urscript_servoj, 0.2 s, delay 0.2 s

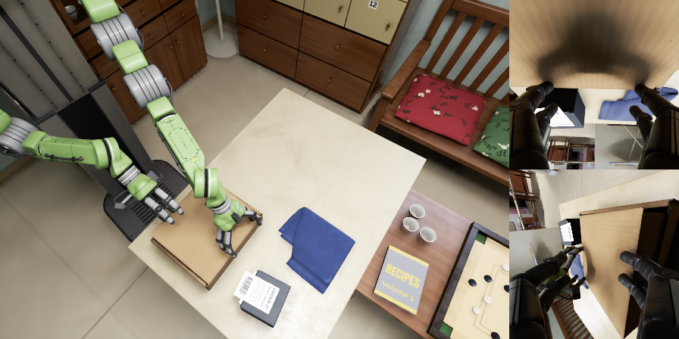R joints -29 -23 32 93 141 65 10, 536 -32 181, 76 8 -64, -64 -7 -77, 72, tips 18 -44 146, 18 44 147, -18 44 147, -18 -44 146. L joints -13 35 23 18 7 -61 -50, 719 83 102, 43 3 -90, -10 99 -1, 112, tips 17 64 147, 18 -64 147, -18 -63 147, -18 63 147. Torso joints 827. Base. Camera 960 -91 995, -36 36 -86, 73 68 -2
servoj([-0.5044, -0.4002, 0.5512, 1.6173, 2.4615, 1.1355, 0.1728]) # right
rq_move(109) # right
set_thumb([0.018, -0.044, 0.146]) # right
set_index([0.018, 0.044, 0.147]) # right
set_middle([-0.018, 0.044, 0.147]) # right
set_ring([-0.018, -0.044, 0.146]) # right
servoj([-0.2285, 0.6035, 0.4099, 0.3165, 0.1191, -1.0633, -0.8779]) # left
rq_move(28) # left
set_thumb([0.017, 0.064, 0.147]) # left
set_index([0.018, -0.064, 0.147]) # left
set_middle([-0.018, -0.063, 0.147]) # left
set_ring([-0.018, 0.063, 0.147]) # left
set_torso([0.827])
set_base([0.000, 0.000, 0.0000])

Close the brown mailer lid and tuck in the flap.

servoj([-0.4756, -0.3654, 0.5526, 1.5757, 2.4921, 1.1537, 0.1261]) # right
set_index([0.018, 0.045, 0.147]) # right
servoj([-0.2310, 0.6130, 0.3844, 0.3098, 0.1043, -1.0489, -0.8777]) # left
rq_move(33) # left
set_thumb([0.018, 0.062, 0.147]) # left
set_index([0.018, -0.062, 0.147]) # left
set_middle([-0.018, -0.062, 0.147]) # left
set_ring([-0.018, 0.062, 0.147]) # left
